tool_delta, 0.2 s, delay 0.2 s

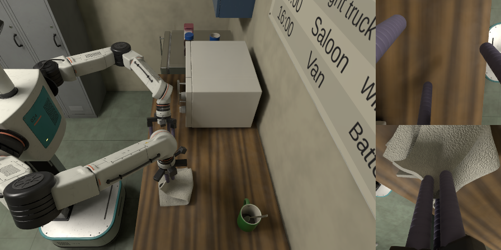R -74 896 483, 4 100 0, 100 -4 4, 12. L -108 913 693, 2 85 -52, -97 -12 -23, 110. Camera 1842, 0 75 66, 100 0 0

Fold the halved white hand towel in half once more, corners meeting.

R500540466500500500495 L500500500
